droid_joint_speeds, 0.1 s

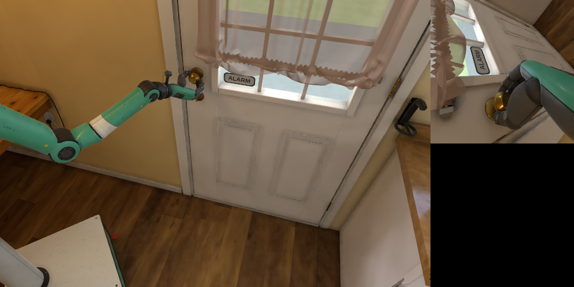R joints -9 25 83 9 -41 117, 887 178 1058, 71 70 0, 53 -53 -67, 42, tips 20 27 153, 31 89 154, 6 90 154. Camera 419 -849 1807, 34 60 -72, 87 -49 1

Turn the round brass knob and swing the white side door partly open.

[0.20, 0.30, -0.10, 0.82, -1.04, 0.77, 0.77, 0.000, 0.000, 0.000, 0.000, 0.000, 0.000, 0.000, 0.000, 0.000]
